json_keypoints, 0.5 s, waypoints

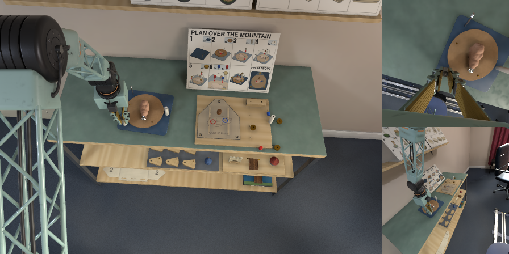R 825 48 882, 1 -1 -100, 17 -98 1, 16. Base. Camera 219 -289 2021, 46 2 -89, 6 -100 1
{"arm": {"points": [823.7, 48.7, 1002.4, 821.8, 65.2, 882.2, 828.0, 29.9, 882.6]}, "base": [0.0, 0.0, 0.000]}

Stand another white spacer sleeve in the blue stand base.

{"arm": {"points": [823.5, 48.7, 1002.6, 820.0, 74.1, 882.3, 829.5, 20.9, 882.9]}, "base": [0.0, 0.2, 0.000]}
